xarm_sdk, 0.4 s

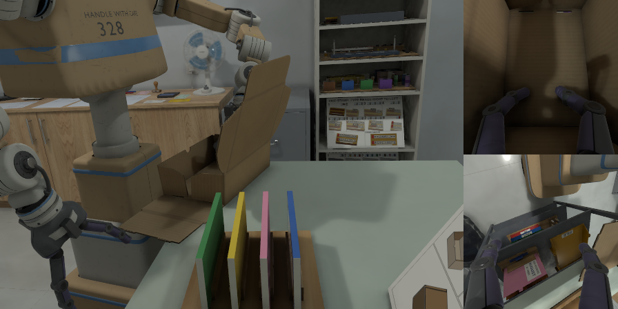R 250 -410 776, 19 34 -92, 13 92 37, 126, tips 0 -75 146, 0 74 147. L 351 5 818, -6 -47 -88, -99 11 2, 42, tips 0 32 146, 0 -26 145. Base. Camera 683 -842 1169, -35 88 -33, 94 34 -7
right.set_servo_cartesian([249.9, -410.1, 776.3, 158.1, 7.6, 169.1])
right.set_gripper_position(850)
right.move_thumb(0.0, -74.9, 145.7)
right.move_index(0.0, 73.8, 146.8)
left.set_servo_cartesian([351.0, 5.1, 817.8, 179.0, -28.6, -95.6])
left.set_gripper_position(285)
left.move_thumb(0.0, 32.5, 145.7)
left.move_index(0.0, -26.4, 144.9)
base.move(0.0, 0.0, 0.0)

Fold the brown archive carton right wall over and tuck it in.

right.set_servo_cartesian([259.5, -385.5, 751.0, 158.4, 7.8, 168.9])
right.move_thumb(0.0, -74.8, 146.4)
left.set_servo_cartesian([350.9, 5.9, 807.3, 180.2, -28.0, -96.1])
left.set_gripper_position(417)
left.move_thumb(0.0, 34.4, 147.0)
left.move_index(0.0, -43.3, 148.1)
